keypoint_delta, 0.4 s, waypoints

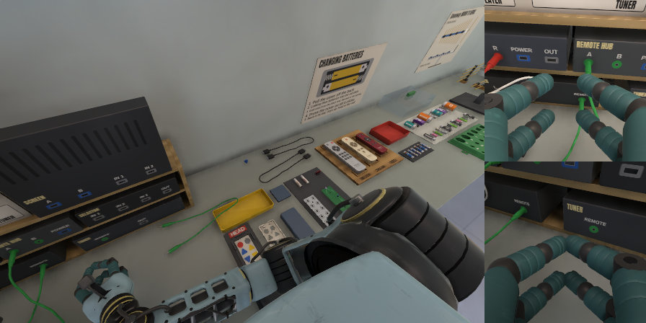R -341 523 136, -75 37 54, 59 0 81, 0, tips 18 -5 131, 19 7 131, -19 6 130, -19 -6 130. L -497 441 50, -54 31 78, 82 0 57, 19, tips 19 18 131, 19 -18 131, -19 -18 131, -19 18 131. Base. Head -40 46. Camera 1418, 0 72 70, 100 0 0

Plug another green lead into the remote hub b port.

R541494535479502453475502465t500494500i500504500m500505501r500495501 L500500500497500497504500502t500499500i500501500m500500500r500500500 B500500500 E501500
